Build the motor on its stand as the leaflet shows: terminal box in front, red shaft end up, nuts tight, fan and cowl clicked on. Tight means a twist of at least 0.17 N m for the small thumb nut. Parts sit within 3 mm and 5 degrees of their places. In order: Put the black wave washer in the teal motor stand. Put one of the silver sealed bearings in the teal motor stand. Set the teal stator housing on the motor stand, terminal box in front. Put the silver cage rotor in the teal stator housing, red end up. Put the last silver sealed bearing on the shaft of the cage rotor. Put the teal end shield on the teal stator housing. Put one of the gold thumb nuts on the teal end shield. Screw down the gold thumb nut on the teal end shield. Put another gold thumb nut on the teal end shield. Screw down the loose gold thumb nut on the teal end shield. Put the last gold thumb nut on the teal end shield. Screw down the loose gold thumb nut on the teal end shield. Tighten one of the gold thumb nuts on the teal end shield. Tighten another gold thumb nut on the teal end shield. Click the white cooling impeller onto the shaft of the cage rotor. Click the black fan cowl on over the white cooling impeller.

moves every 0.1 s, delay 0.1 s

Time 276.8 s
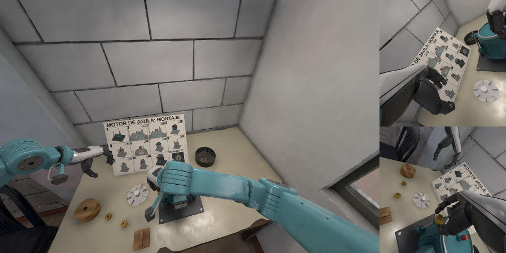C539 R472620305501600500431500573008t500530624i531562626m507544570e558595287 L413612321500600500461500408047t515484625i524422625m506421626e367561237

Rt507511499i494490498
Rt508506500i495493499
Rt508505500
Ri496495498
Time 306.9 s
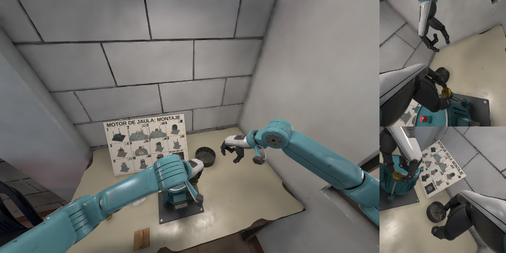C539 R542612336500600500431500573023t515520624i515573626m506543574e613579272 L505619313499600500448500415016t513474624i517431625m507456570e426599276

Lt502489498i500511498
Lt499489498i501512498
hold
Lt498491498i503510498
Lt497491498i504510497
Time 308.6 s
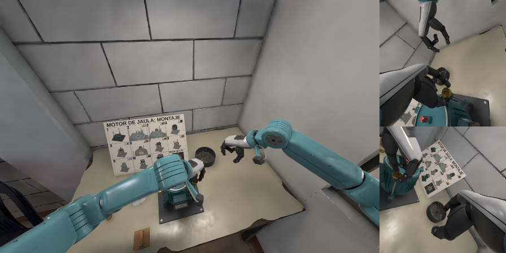C539 R542612336500600500431500573023t515520624i515573626m506543574e613579272 L505619313499600500448500415005t500467623i529437625m507456570e426599276

Lt512504500i489498500
Lt506497499i494504499
Lt503491499i499510499
Lt501488498i501512498
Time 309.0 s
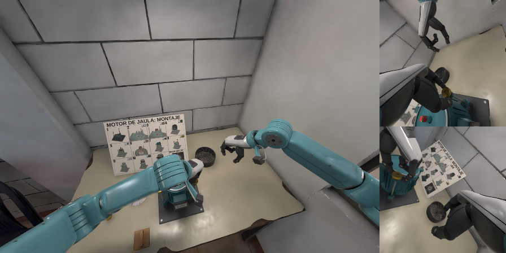C539 R542612336500600500431500573023t515520624i515573626m506543574e613579272 L505619313499600500448500415014t514473623i515432625m507456570e426599276

Lt499491499i502511498
Lt498491498
Lt497491498i503510497
Lt496490498i504511497
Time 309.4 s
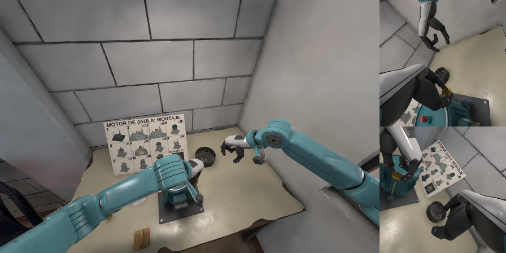C539 R542612336500600500431500573023t515520624i515573626m506543574e613579272 L505619313500600500448500415009t514470624i516435626m507456570e426599276

Lt496489498i505511497
Lt496488498i505512497
Lt497488498i504513497
Lt499488498i502513497
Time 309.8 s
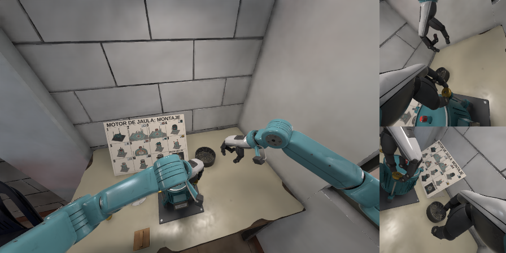C539 R542612336500600500431500573023t515520624i515573626m506543574e613579272 L505619313500600500448500414006t507467624i524437626m507456570e426599276

Lt501488498i500512497
Lt497499500i502502500
Lt495502500i504499500
Lt496504501i503498500
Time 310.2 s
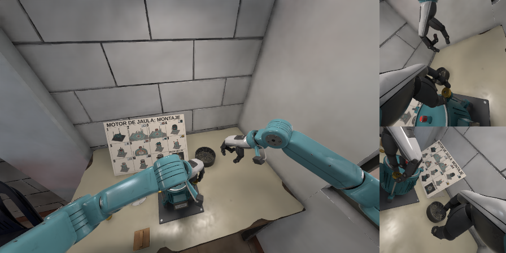C539 R542612336500600500431500573023t515520624i515573626m506543574e613579272 L505619313500600500448500415001t501464623i529440626m507456570e426599276

Lt501506500i499495499
Lt507509500i492493500
Lt513510500i487493500
Lt513507500i487495500
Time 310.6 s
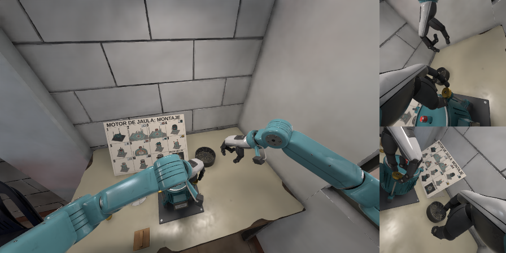C539 R542612336500600500431500573023t515520624i515573626m506543574e613579272 L505619313499600500448500415010t504470624i526434625m507456570e426599276

Lt509500500i492501500
Lt504493499i497507499
L500500500t502488498i500512498
Lt498490498i501511498
